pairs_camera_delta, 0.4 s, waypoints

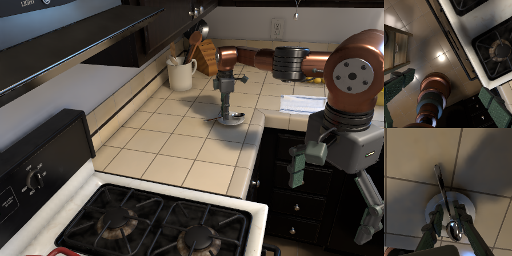R 147 -64 1401, 5 85 52, -12 -52 85, 26. L 236 145 555, 5 85 52, -45 -44 77, 138. Camera 719, -5 -85 -52

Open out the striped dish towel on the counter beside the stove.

R: position x=+0 y=-19 z=-11 | L: position x=+0 y=+0 z=+0
